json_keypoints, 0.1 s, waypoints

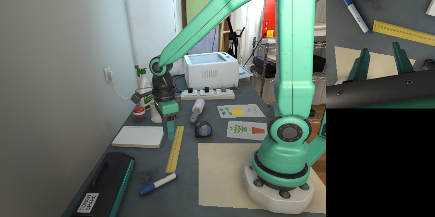R 268 173 147, -1 0 -100, 94 -34 0, 41. Camera -189 483 490, 76 -50 -42, -58 -81 -9
{"arm": {"points": [268.7, 173.1, 267.4, 239.3, 183.2, 147.5, 296.6, 162.2, 147.3]}}

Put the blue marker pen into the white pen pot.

{"arm": {"points": [249.1, 229.0, 239.4, 221.2, 234.7, 119.3, 278.2, 224.0, 119.5]}}
